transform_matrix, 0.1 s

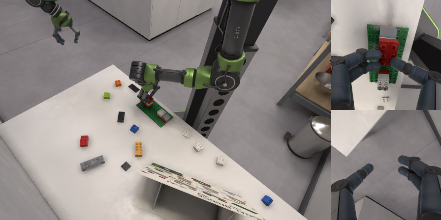R 646 -227 963, -1 0 -100, 100 1 -1, 46, tips 0 -33 146, 12 31 146, -12 31 146. L 262 78 827, 1 0 -100, -81 -59 -1, 15, tips 0 16 128, 12 -15 130, -12 -15 130. Base. Camera 376 740 1629, -19 -58 -80, -98 17 11
right matrix: -0.009 1.000 -0.012 0.646 1.000 0.009 -0.004 -0.227 -0.003 -0.012 -1.000 0.963; gripper: 0.046; thumb: 0.000 -0.033 0.146; index: 0.012 0.031 0.146; middle: -0.012 0.031 0.146
left matrix: 0.588 -0.809 0.005 0.262 -0.809 -0.588 0.004 0.078 0.000 -0.007 -1.000 0.827; gripper: 0.015; thumb: 0.000 0.016 0.128; index: 0.012 -0.015 0.130; middle: -0.012 -0.015 0.130
base: 0.000 0.000 0.000

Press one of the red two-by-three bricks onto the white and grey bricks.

right matrix: -0.009 1.000 -0.011 0.646 1.000 0.009 -0.003 -0.227 -0.003 -0.011 -1.000 0.963; thumb: 0.000 -0.033 0.145; index: 0.012 0.030 0.146; middle: -0.012 0.030 0.146
left matrix: 0.589 -0.808 0.008 0.262 -0.808 -0.589 0.007 0.079 -0.001 -0.010 -1.000 0.830; gripper: 0.000; thumb: 0.000 0.007 0.124; index: 0.012 -0.007 0.127; middle: -0.012 -0.008 0.128
